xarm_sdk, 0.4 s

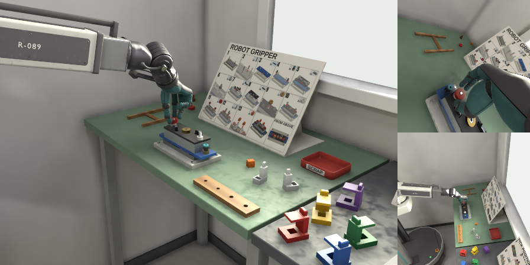R 640 -147 99, -1 -1 -100, 98 20 -1, 32, tips 15 24 122, 23 70 122, 6 71 123, -9 31 78, -18 32 69. Base. Camera -277 -894 529, 75 54 -38, 58 -81 0
arm.set_servo_cartesian([639.9, -146.7, 99.2, -179.3, 0.5, 101.6])
arm.set_gripper_position(291)
arm.move_thumb(15.2, 23.9, 121.6)
arm.move_index(23.3, 70.4, 122.4)
arm.move_middle(5.8, 71.2, 123.1)
arm.move_ring(-8.7, 31.4, 77.5)
arm.move_little(-18.4, 32.5, 68.9)
base.move(0.0, 0.0, 0.0)

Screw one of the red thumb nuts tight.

arm.set_servo_cartesian([640.9, -145.7, 98.9, -179.9, -0.2, 154.8])
arm.move_thumb(15.3, 23.7, 121.7)
arm.move_index(23.3, 69.7, 122.4)
arm.move_middle(5.8, 71.1, 123.1)
arm.move_ring(-8.7, 31.5, 76.8)
arm.move_little(-18.1, 32.4, 70.3)
base.move(-0.1, 0.0, 0.0)
